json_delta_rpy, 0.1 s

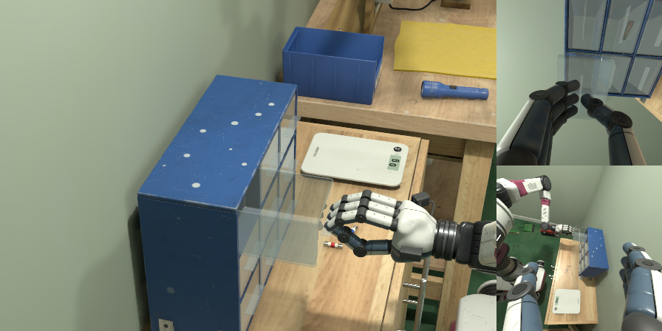R 440 -154 711, 13 81 -57, 94 8 32, 126, tips 0 -75 145, 23 74 147, 0 74 147, -23 74 147. L 476 342 252, 100 0 0, 0 0 -100, 2, tips 0 11 145, 23 -8 147, 0 -8 147, -23 -8 147. Camera 325 1346 1040, 23 -80 -56, -96 -27 -1

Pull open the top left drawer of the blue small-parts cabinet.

{"left": {"grip": 0.09, "thumb": {"thumb_x": 0.0, "thumb_y": 4.3, "thumb_z": 0.0}, "index": {"index_x": 0.0, "index_y": -4.2, "index_z": 0.0}, "middle": {"middle_x": 0.0, "middle_y": -4.2, "middle_z": 0.0}, "ring": {"ring_x": 0.0, "ring_y": -4.2, "ring_z": 0.0}}}
